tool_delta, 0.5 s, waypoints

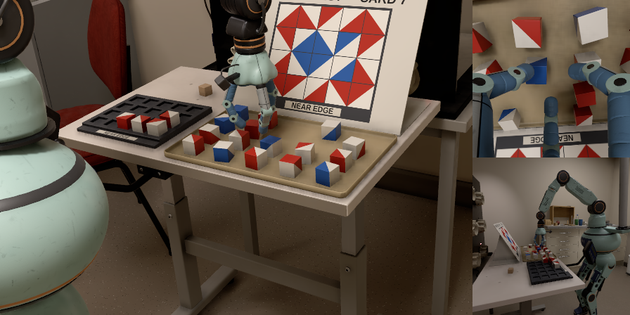R -7 516 1174, 0 100 1, -35 -1 94, 45, tips 0 -30 147, 27 15 147, -27 15 147. Base. Camera 1312, -4 45 89, 100 9 0

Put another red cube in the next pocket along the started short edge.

R434419517502500491501t500501500i500500500m500500500 B500500500
